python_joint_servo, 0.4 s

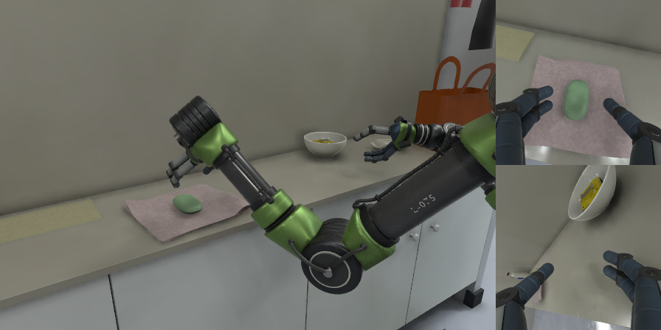R joints 8 6 114 85 -61 90, 638 -112 85, 74 52 -42, 0 -63 -78, 70, tips 0 -44 145, 12 43 147, -12 43 147. L joints 33 33 101 55 -105 79, 670 448 108, 66 10 -74, 14 -99 0, 71, tips 0 44 145, 12 -43 146, -12 -44 147. Torso joints 461. Camera -109 766 436, 80 -49 -35, -53 -85 -1
right.servo_j([0.133, 0.105, 1.986, 1.485, -1.064, 1.572])
right.gripper.move(0.070)
right.move_thumb(0.000, -0.044, 0.145)
right.move_index(0.012, 0.043, 0.147)
right.move_middle(-0.012, 0.043, 0.147)
left.servo_j([0.569, 0.581, 1.757, 0.967, -1.826, 1.381])
left.gripper.move(0.071)
left.move_thumb(0.000, 0.044, 0.145)
left.move_index(0.012, -0.043, 0.146)
left.move_middle(-0.012, -0.044, 0.147)
torso.move(0.461)

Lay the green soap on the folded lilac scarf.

right.servo_j([0.133, 0.106, 1.985, 1.484, -1.064, 1.572])
left.servo_j([0.591, 0.577, 1.880, 1.016, -1.873, 1.457])
left.gripper.move(0.072)
left.move_index(0.012, -0.044, 0.146)
